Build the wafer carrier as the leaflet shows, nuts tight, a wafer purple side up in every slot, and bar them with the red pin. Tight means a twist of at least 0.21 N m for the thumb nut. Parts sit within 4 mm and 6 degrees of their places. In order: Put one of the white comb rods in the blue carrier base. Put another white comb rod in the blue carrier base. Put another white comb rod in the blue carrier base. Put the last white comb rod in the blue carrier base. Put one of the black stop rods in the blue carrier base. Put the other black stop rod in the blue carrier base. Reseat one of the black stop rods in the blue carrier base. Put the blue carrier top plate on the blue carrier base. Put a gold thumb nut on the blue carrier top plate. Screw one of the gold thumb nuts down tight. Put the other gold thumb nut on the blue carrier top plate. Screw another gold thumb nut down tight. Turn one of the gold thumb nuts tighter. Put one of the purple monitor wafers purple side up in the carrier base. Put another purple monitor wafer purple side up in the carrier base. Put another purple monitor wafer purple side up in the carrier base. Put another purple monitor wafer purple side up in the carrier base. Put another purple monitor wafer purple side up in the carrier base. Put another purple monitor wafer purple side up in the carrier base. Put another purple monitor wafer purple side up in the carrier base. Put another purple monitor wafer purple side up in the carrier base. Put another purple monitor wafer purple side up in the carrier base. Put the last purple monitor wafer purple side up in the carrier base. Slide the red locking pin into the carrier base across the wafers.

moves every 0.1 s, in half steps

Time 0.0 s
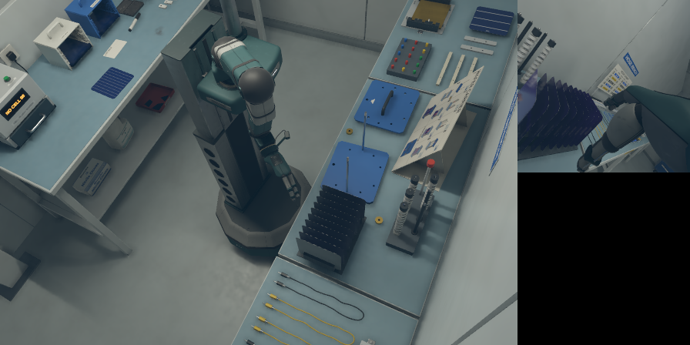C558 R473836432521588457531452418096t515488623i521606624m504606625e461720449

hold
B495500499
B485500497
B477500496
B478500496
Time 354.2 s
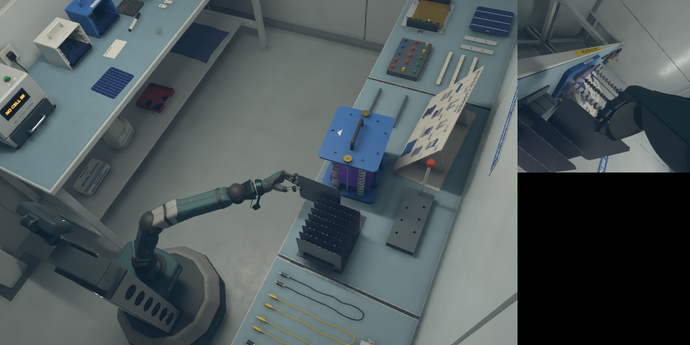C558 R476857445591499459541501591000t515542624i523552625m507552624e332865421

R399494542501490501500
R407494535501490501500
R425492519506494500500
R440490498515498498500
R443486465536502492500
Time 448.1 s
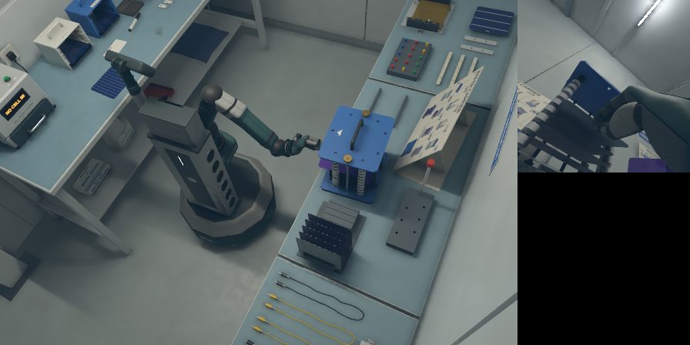C558 R507865489590511457505401487000t515542624i525551625m506553625e396833546

R508498497500500503500
hold
hold
hold
R501502499500500503500
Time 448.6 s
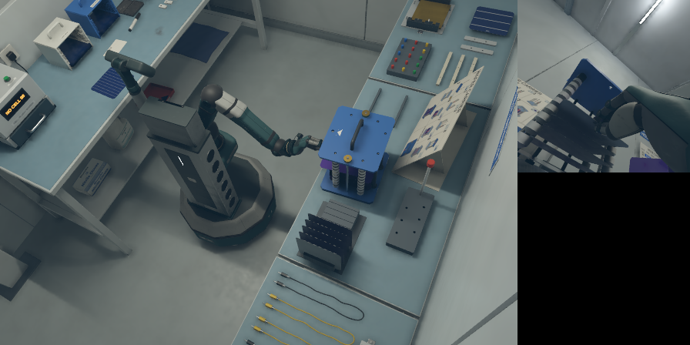C558 R508865489590512457506401486000t515542624i525551625m506553624e396833546

R504502496499502504500
R507502493
R508502494
R507500495501500501500
R507500495
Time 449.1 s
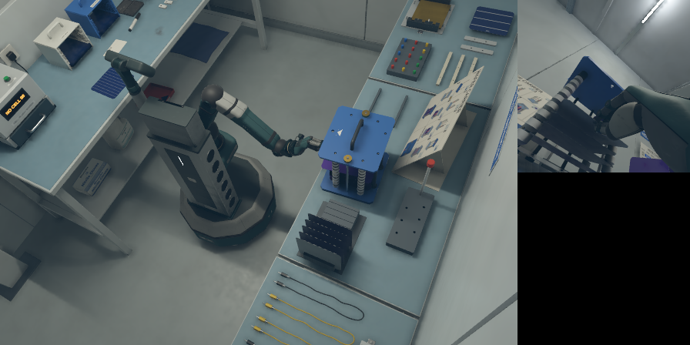C558 R509865487589513457508401486000t515542624i525551625m506553624e396834546

hold
hold
hold
R504500498
R507500495499502501500
R510500495
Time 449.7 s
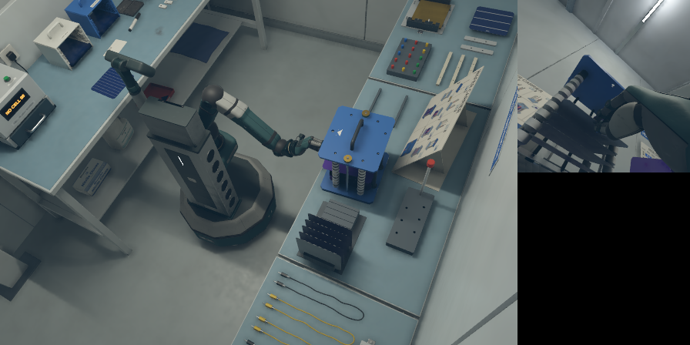C558 R510865487589514456508401487000t515542624i525551625m506553624e397834545

R508500497
R508500497500500500500
R508502497
hold
hold
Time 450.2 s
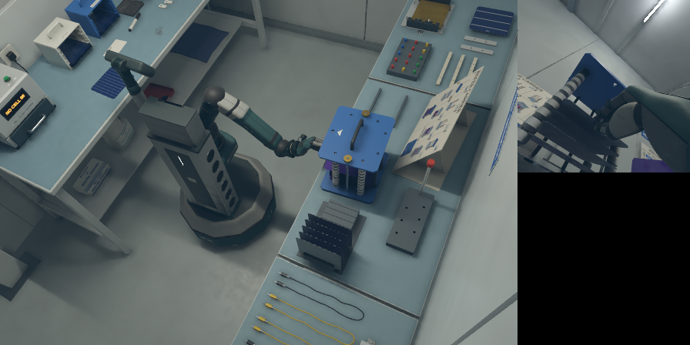C558 R512864486589513456508401487000t515542624i525551625m506553624e398834545

hold
R500500500497502503500t502511496i498494498m500496498
R500500500495504503500t500499500i500499500m500499500
R501500501495504503500t500498500i500502500m500502500
R503500500495504503500t500496500i500504500m500504500
R501498501493504505500t500495500i500508500m500506500
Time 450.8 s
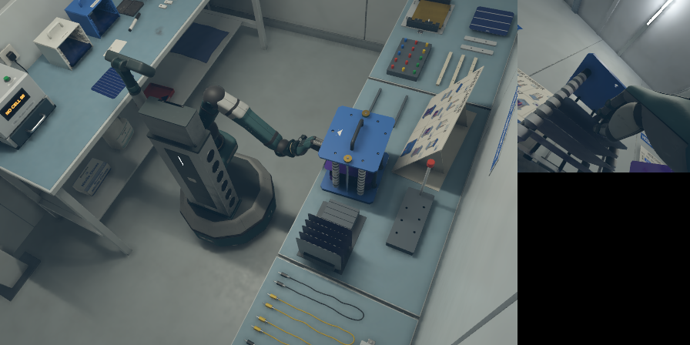C558 R512864486588514454511401491001t515539624i525554625m507555625e398834545

R499498501493504505500i500507499
R490498505496502502500i499504500
R482498508
R479494508i499499500
R482488508i499499500
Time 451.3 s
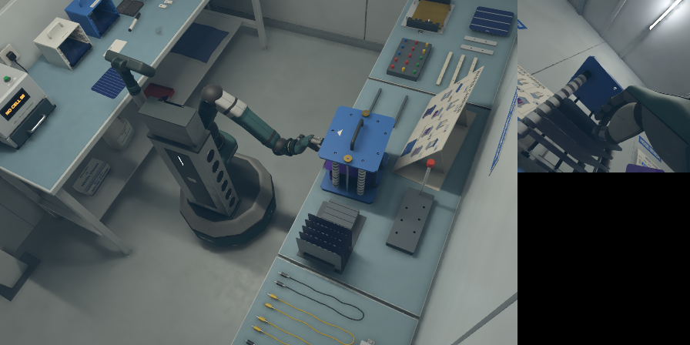C558 R509864487586514452512401493010t515535624i524560625m507560625e395833546

R490486505
R501486501
R511490496
R518496492
R518500492
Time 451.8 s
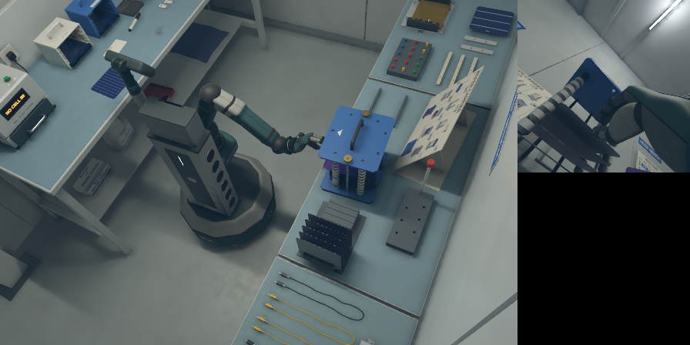C558 R509861487586514452512401493010t515535624i524559625m507560625e395833547

R518500492
R514500493
R511500496
R507500498
R504500498
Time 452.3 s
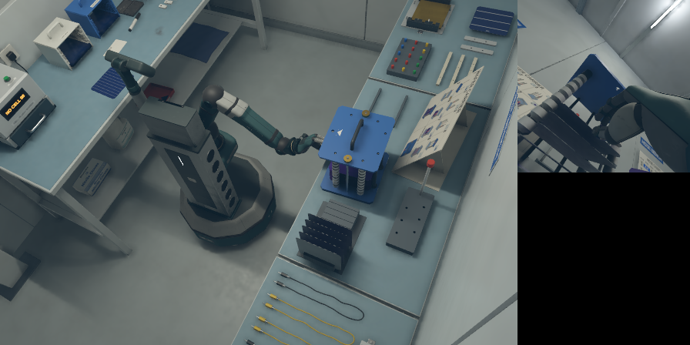C558 R513861486587514452512401494010t515535624i524559625m507560625e397834545

hold
R500500500
R499500501
R496500502
hold
hold
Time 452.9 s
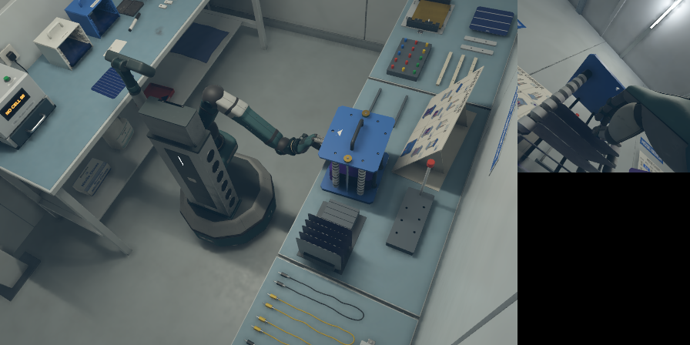C558 R513861486587514452512401494010t515535624i524559625m507560625e397834546

hold
R497500503
R495500503
R493500505
R495500503
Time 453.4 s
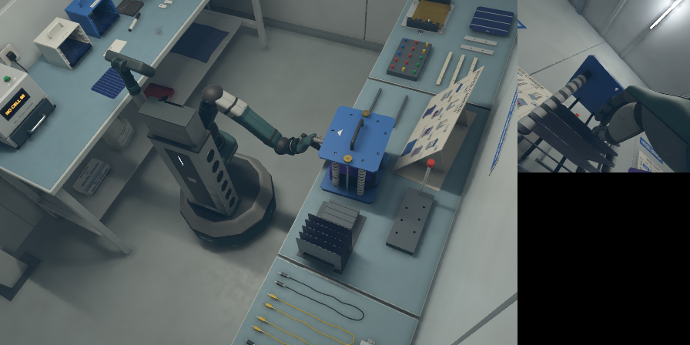C558 R512861486587514452512401493010t515535624i524559625m507560625e396834546

hold
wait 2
R501500499
R504500496
R507500495
R510498495500500497500
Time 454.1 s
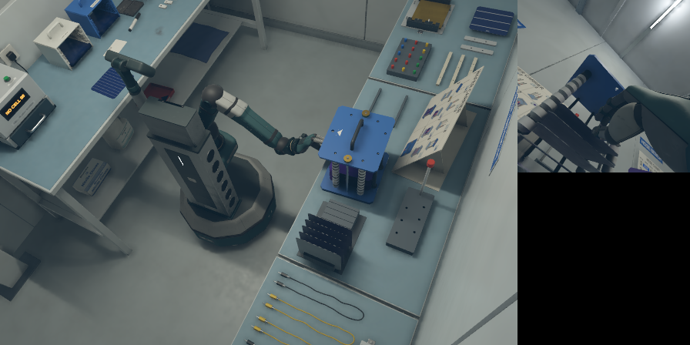C558 R512861486586514452512401493010t515535624i524559625m507560625e397834546

hold
R504500498
hold
hold
hold
hold
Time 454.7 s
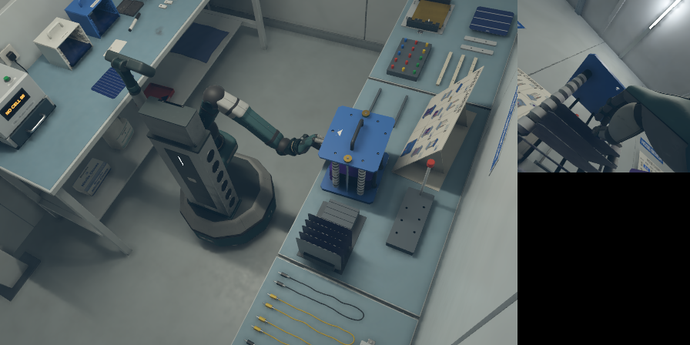C558 R513861485587513452511401494010t515535624i524559625m507560625e398834545

R488500505m500499500
R474500512
R464500519499500501500
R469500526497500503500
R491502546491500510500
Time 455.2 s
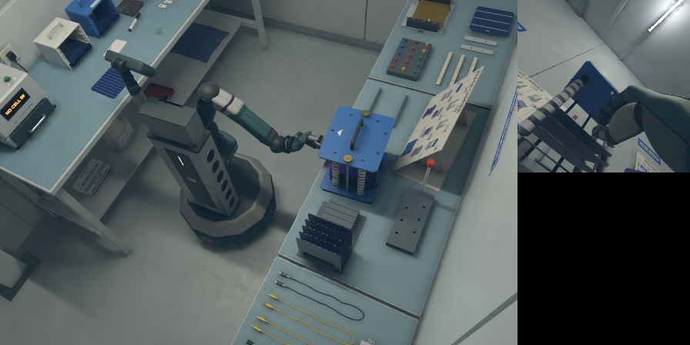C558 R507861490586513451513401495009t515535624i524559625m507559625e393832548

R517504566483498519500
R535506584476498524500
R544506595472496526500
R549506602468494527500
R549506605468494527500
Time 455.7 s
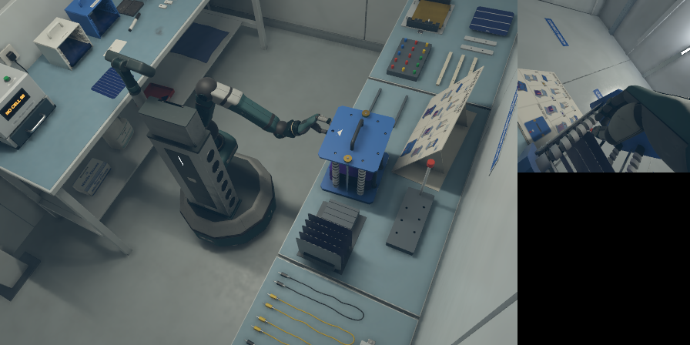C558 R517863512583521449534408519009t515535624i524559625m507559625e390830554

R550506606466492526500
R550508606465492525500
R550508606462492522500
R550510606460490521500
R552510607460490521500
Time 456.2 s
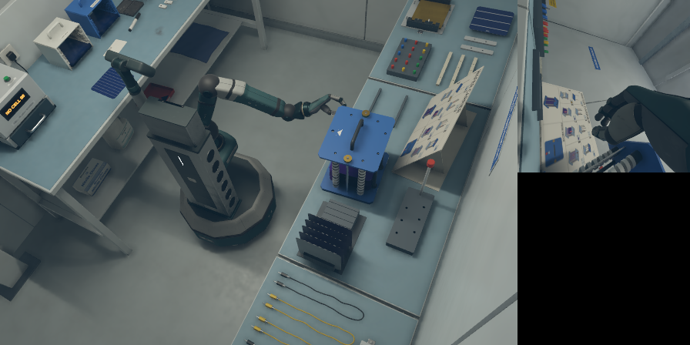C558 R530865537582521447549428549009t515535624i524559625m507559625e393831558

R549510608459490520500
R549510608457488518500
R548510606457488515500
R549510605458488514500
R548510606457488513500
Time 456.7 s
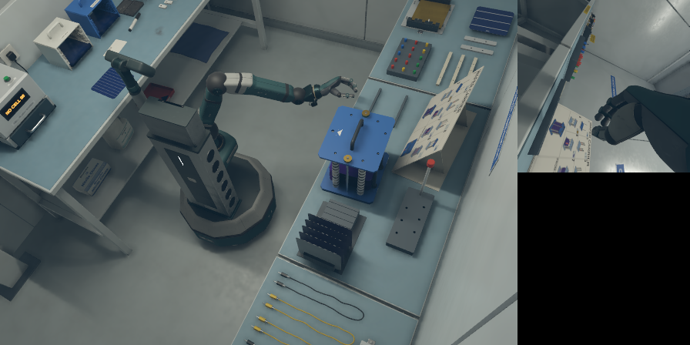C558 R543867563585513448552460575009t515535624i524559625m507559625e401833563

R548510606455486511500
R546512605454486510500
R546512599458486508500
R542510591462488507500
R533506569472490505500
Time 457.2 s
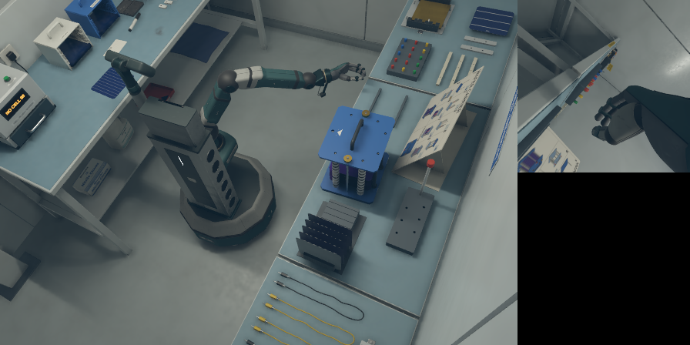C558 R555870587589502455545495589009t515535624i524559625m507559625e411839569

R521504545483494501500
R510502525
R502502513499498501500
hold
R500498500500500500500
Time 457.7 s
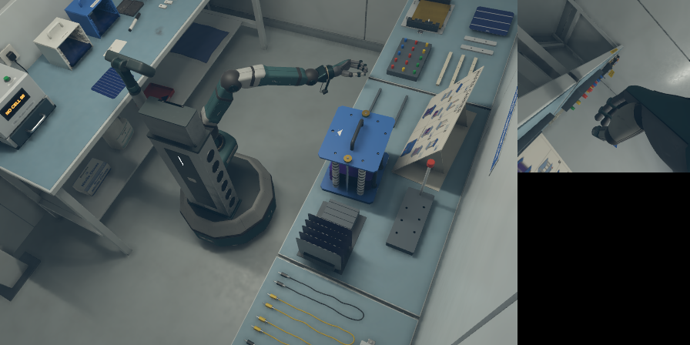C558 R556870591590501457543500590009t515535624i524559625m507559625e414841571

R500500500
B497500500
B492500500
B485500500
B479500500
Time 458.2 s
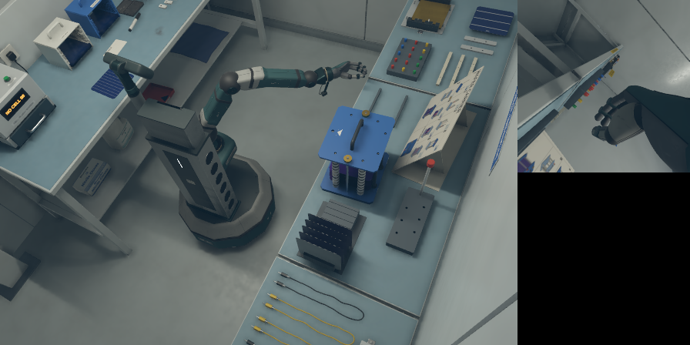C558 R555870587590501457543500590009t515535624i524559625m507559625e412841568

B472500500
B466500500
B460500500
B455500500
B450500500
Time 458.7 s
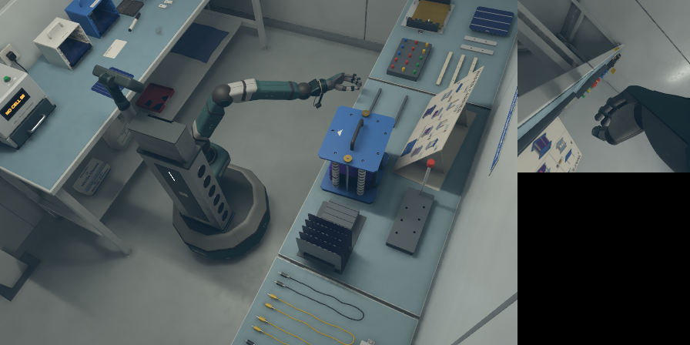C558 R546870570590501457543500590009t515535624i524559625m507559625e405841552

B445500500
B441500500
B437500500
B433500499
B430500499
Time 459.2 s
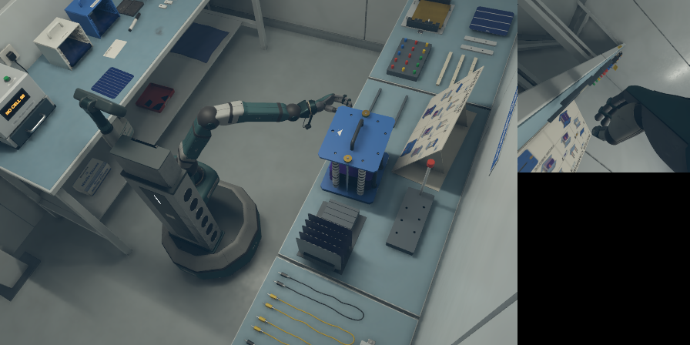C558 R533870540590501457544500590009t515535624i524559625m507559625e391841524

B427500500
B425500500
B424500500
B424500499
B423500500
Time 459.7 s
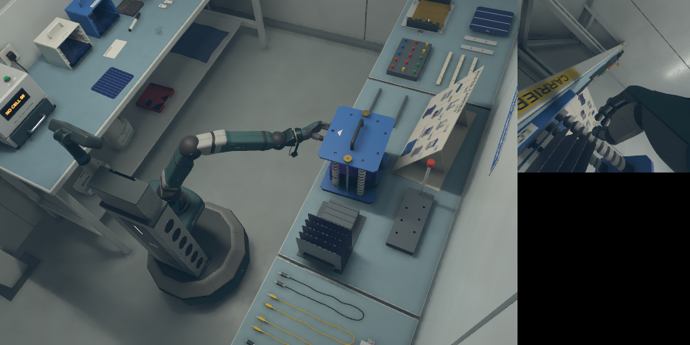C558 R516870505590501456544500590009t515535624i524559625m507559625e375841489

B422500500
B423500500
B424500499
B427500499
B428500500
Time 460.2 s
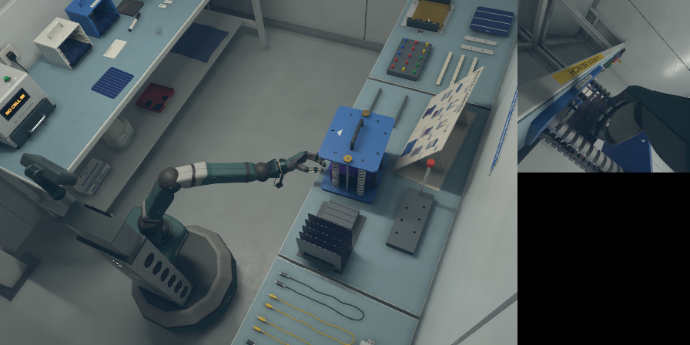C558 R499870469590501456544499590009t515535624i524559625m507559625e358841453

B431500500
B434500500
B439500499
B443500500
B447500500
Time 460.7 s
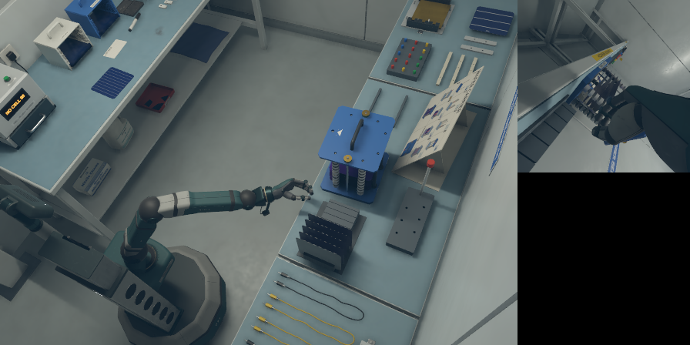C558 R486870440590501456544500590009t515535624i524559625m507559625e344841423

B451500500
B457500500
B463500500
B469500500
B475500499
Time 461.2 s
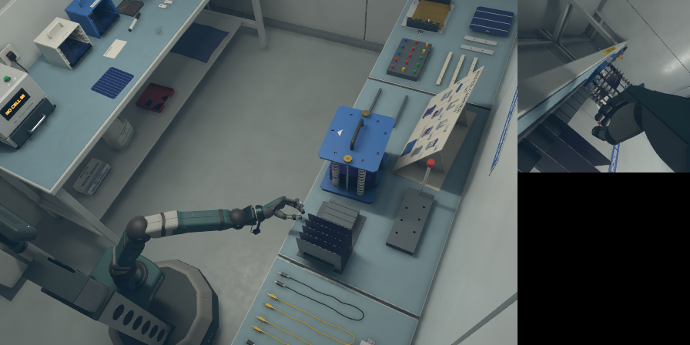C558 R477870422590501456544499590009t515535624i524559625m507559625e335841403

B481500500
B487500500
hold
hold
hold
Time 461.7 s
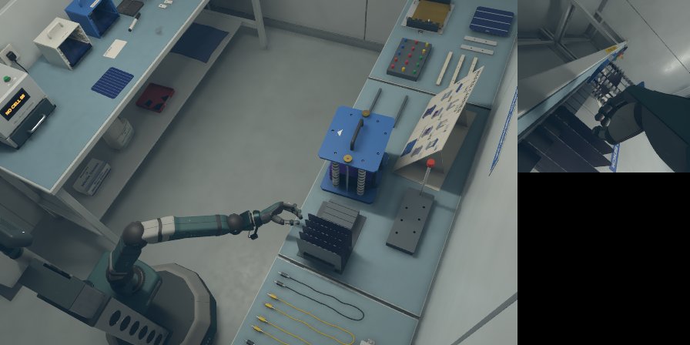C558 R475870418590501456544500590009t515535624i524559625m507559625e332841398

hold
hold
R511500499
R524502497
R539504492499502499500
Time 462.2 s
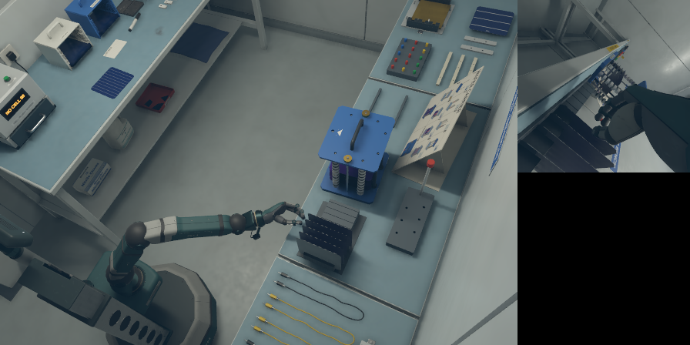C558 R478870417590501456544500590009t515535624i524559625m507559625e334842398

R546502487499504499500
R542500486
R529500488500502500500
hold
R504500498
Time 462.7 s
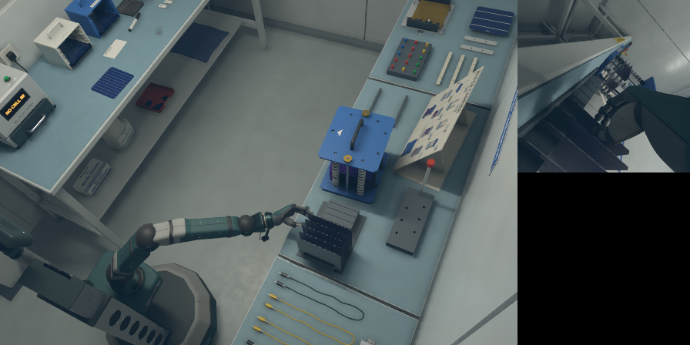C558 R486870414589500454546500589009t515535624i524559625m507559625e341848398

hold
R500500500t500504500i500495500m500496500
hold
Rt500505500i500495500m500495500
Rt500504500i500494500m500495500
Rt500504500m500496500
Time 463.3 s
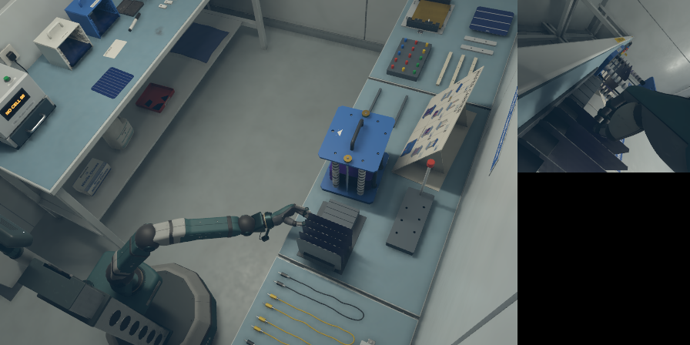C558 R486870414589500454546500589000t516539624i524554626m507554625e341848398

Rt500503499i499498499m500499499
Rt501512495i498495497m499496497
Rt502520491i497492495m499493495
Rt502520491i498490495m499491495
Ri498490496
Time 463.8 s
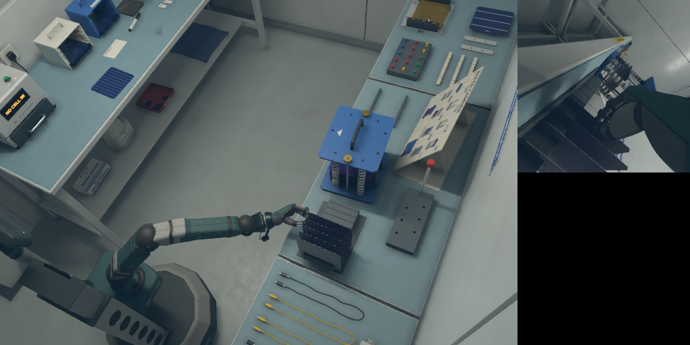C558 R486870414589500454546500589000t515542623i524552625m507552624e341848398

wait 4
R500500497
hold
hold
hold
R500484500
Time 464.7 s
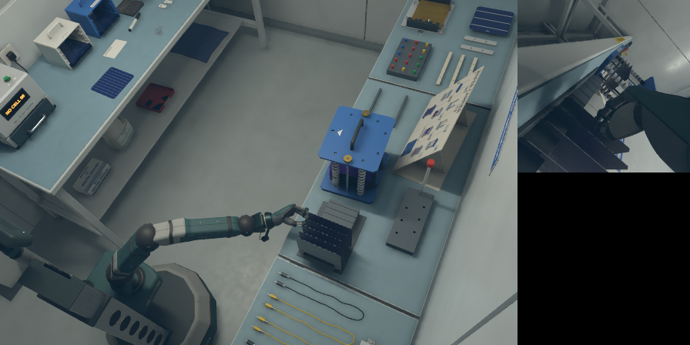C558 R486870414589500454546500589000t515542623i524552625m507552624e341848398

R500468500
R499450499
R493444502
R468452512500498500500
R442470523499494501500
